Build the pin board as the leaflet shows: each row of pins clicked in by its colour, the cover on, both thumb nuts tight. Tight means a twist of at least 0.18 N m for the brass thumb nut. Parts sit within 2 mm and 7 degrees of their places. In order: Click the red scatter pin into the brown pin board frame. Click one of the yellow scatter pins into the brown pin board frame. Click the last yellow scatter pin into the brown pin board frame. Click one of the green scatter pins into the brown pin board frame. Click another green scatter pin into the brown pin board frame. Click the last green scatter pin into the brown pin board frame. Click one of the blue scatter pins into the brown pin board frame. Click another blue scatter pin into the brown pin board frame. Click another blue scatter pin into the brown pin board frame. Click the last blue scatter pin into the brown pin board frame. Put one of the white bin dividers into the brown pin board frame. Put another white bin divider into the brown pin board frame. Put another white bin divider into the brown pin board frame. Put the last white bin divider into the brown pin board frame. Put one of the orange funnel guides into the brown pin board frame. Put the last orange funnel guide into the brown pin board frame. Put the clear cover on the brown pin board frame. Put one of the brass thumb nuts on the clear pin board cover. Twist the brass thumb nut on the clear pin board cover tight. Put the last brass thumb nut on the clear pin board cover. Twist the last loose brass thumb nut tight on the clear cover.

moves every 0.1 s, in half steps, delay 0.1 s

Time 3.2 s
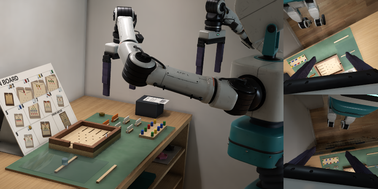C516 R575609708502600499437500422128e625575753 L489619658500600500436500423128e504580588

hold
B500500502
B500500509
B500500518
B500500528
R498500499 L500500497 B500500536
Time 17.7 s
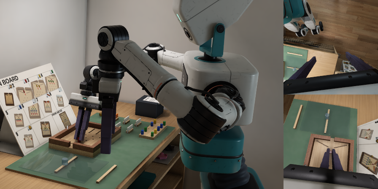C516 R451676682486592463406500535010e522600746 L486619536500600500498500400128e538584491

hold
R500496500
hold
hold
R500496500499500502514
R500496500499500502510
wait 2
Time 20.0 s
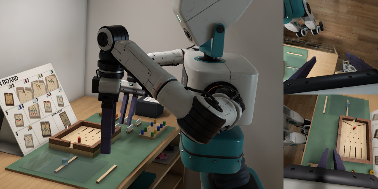C516 R497666709484591462407498536020e574599760 L486619536500600500498500400128e538584491

R599502557
R601502555
R596502555e604510449
R579512545
R547528527
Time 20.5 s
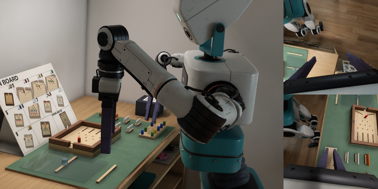C516 R523667724484591462407498536020e606603750 L486618536500600500498500400128e538583491

R522530514
R506520505
R502508501
hold
hold
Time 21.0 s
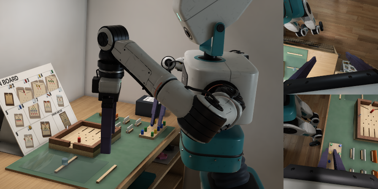C516 R527672726485591462407499536020e612603746 L486618536500600500498500400128e538583491

R500514503
R502528504
R503530502
R503526500
R500518500
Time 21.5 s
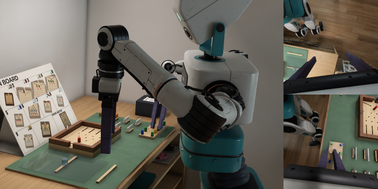C516 R528677726485591462407500536020e612602747 L486618536500600500498500400128e538583491

R500510500
R500504500
hold
R500500500
R500500500500500500480
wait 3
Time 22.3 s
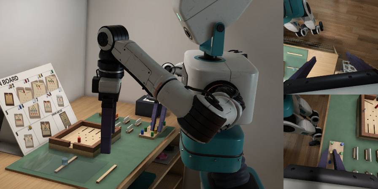C516 R528679726485591462407499536020e611602747 L486618536500600500498500400128e538583491

hold
hold
R503486500e505508496
R503462500
R493442493
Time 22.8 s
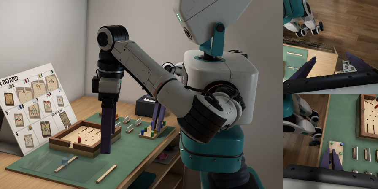C516 R528678727485591462407499536010e612603746 L485619536500600500498500400128e538584491

R470430483
R445442470
R423472457500500500500e423500545
R412494451
R410500450
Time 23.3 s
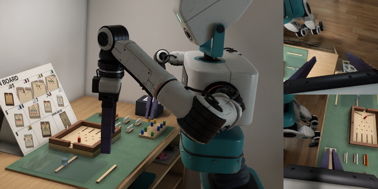C516 R517664720486592463407500536010e602602753 L486618536499600500498500400128e538584491

R410500450
R409500452
R409500452
R409500452
R408500450
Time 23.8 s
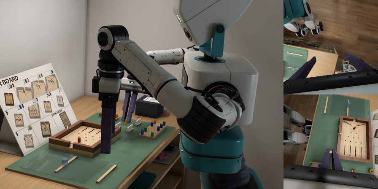C516 R493664707486592463406500535010e571599761 L486618536499600500498500400128e538584491

R408500450
R406500452e396488479 Le500498500
R408502453e399484472
R414510455e409494469
R427526462e426504469
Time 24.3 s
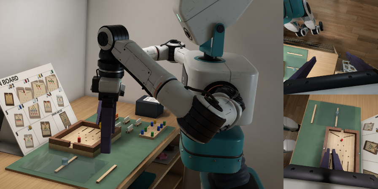C516 R468664693486592463406500535010e542596756 L485618536499600500498500400128e538584491

R450538474
R478542489
R496534499
R500520503
hold
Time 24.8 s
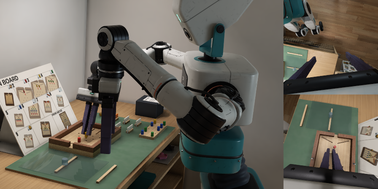C516 R457673687485592463407500536010e530599751 L486618536500600500498500400128e538584491

R499502502
hold
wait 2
R502504501
R500508503
R500510503
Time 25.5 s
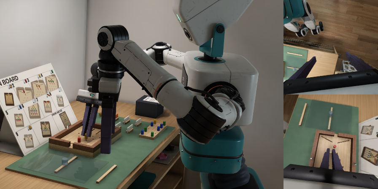C516 R457674687485592463407499536010e530599751 L486618536500600500498500400128e538584491

R500512503
R500518503
R500522503
R500520503
hold
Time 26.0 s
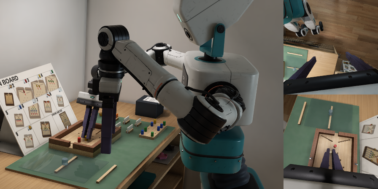C516 R457677687484591462407499536010e530600751 L486618536499600500498500400128e538584491

R502508501
R502502501
R502500501
hold
hold
R502498501
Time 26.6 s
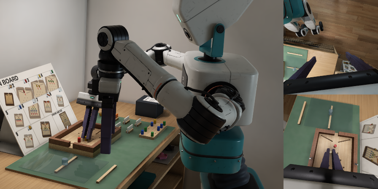C516 R457677687485591462407499536010e530600751 L485618536500600500498500400128e538584491

hold
hold
R502498501501500498515
R502498501501500498510
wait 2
R500484500
R503456502
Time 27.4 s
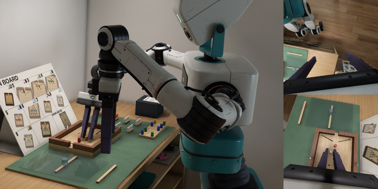C516 R458676688485592463407499536020e530600751 L486618536500600500498500400128e538584491

R520446520
R549460548
R570478568
R578492576
R579498579
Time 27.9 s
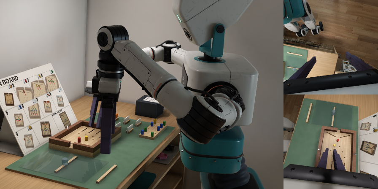C516 R467666697485592463407499536020e543598757 L486618536500600500498500400128e538584491

R579502582
R577502581
R579502579
R580502577
R581502576e594508486
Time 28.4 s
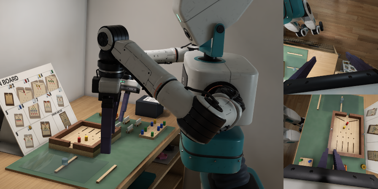C516 R488666719485592463407499536020e571599761 L486618536500600500498500400128e538584491

R581502579e587512482 Le503496500
R583502580
R583502580
R581502579
R580502577e552506476
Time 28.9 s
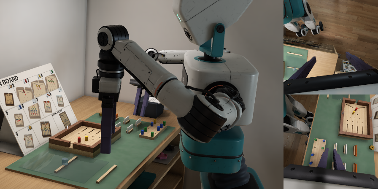C516 R511667740485591463407499536020e596601755 L486618536500600500498500400128e538583491

R575504577e546508477
R560514563
R536528539
R514532518
R503520507
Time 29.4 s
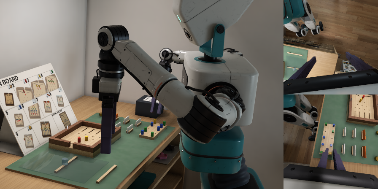C516 R528670758485591462407499536020e606602750 L486618536500600500498500400128e538583491

R499508502
R498502499500500500500
hold
hold
hold
R498512499
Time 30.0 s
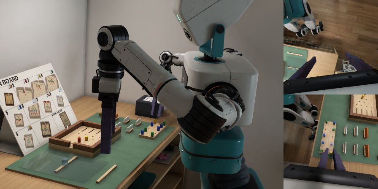C516 R528672758485591463407499536020e606602750 L486618536500600500498500400128e538583491

R497526498
R498530499
R500526500
R500518500
R500510500
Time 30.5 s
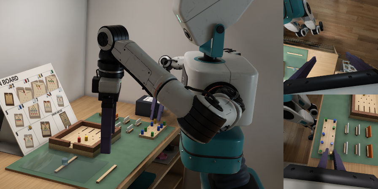C516 R528678758485591462407499536020e605602751 L486618536500600500498500400128e538583491

hold
hold
R500500500500500500480
hold
hold
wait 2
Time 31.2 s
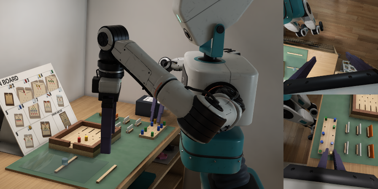C516 R528679758485591463407499536014e605602751 L486618536500600500498500400128e538583491

hold
R502496501
R500472500e505506496
R496446495
R478432479
